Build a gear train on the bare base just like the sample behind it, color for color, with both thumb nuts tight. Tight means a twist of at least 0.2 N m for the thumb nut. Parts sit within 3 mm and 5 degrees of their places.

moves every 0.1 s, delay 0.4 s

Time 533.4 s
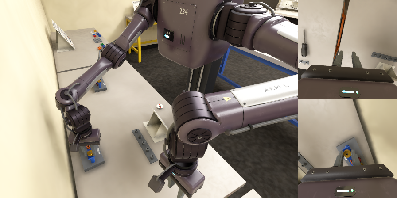C537 R438659357499600499401499490024e462578430 L520628305499600500440500580028e590537309

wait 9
R501499502500509500500
R501499502500525500500
R501499502500535500500
R501499502500538500500
R501499502500539500500
R501499502500539500500
R500499502500538500500
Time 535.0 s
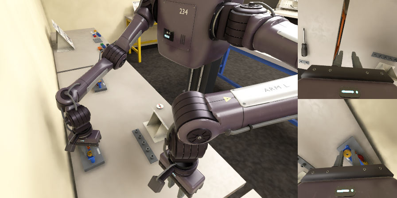C537 R438659357499600500403499523024e463579431 L520629305500600500440500580028e590537309

R500498502500538500500
R500498502500538500500
R500499502500538500500
R500499502500538500500
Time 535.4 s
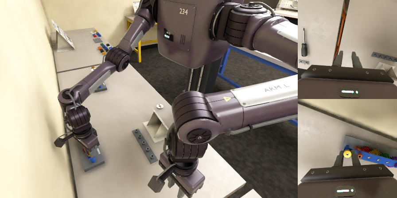C537 R438659357499600500432499574024e467583432 L520628305499600500440500580028e590537309

R500499502500538500500
R500499502500538500500
R500499502500538501500
R500499502500538501500
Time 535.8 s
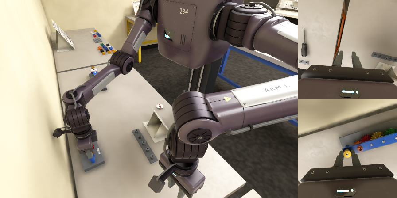C537 R438659357500600501478499598024e470587433 L520628305499600500440500580028e590537309

R500499502500538500500
R500499502499538500500
R500499502499538500500
R500499502500538500500
